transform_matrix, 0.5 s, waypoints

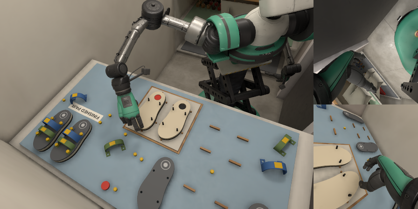R 288 -622 931, 3 4 -100, 100 2 3, 42, tips 15 18 124, 24 75 125, 6 76 125, -10 41 66, -21 39 59. L 12 275 603, -77 -19 -61, -26 -78 57, 96, tips 15 12 123, 21 -106 124, 4 -106 125, -13 -107 122, -28 -104 102. Base. Camera 705 -572 1596, -58 5 -81, 23 97 -10
right matrix: -0.020 0.999 0.025 0.288 0.999 0.019 0.037 -0.622 0.036 0.026 -0.999 0.931; gripper: 0.042; thumb: 0.015 0.018 0.124; index: 0.024 0.075 0.125; middle: 0.006 0.076 0.125; ring: -0.010 0.041 0.066; little: -0.021 0.039 0.059
left matrix: 0.585 -0.255 -0.770 0.012 -0.593 -0.782 -0.191 0.275 -0.553 0.568 -0.609 0.603; gripper: 0.096; thumb: 0.015 0.012 0.123; index: 0.021 -0.106 0.124; middle: 0.004 -0.106 0.125; ring: -0.013 -0.107 0.122; little: -0.028 -0.104 0.102
base: 0.000 0.000 0.000

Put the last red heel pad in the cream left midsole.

right matrix: 0.559 0.827 0.058 0.352 0.827 -0.561 0.032 -0.677 0.059 0.030 -0.998 0.929; middle: 0.006 0.075 0.125; little: -0.021 0.039 0.060
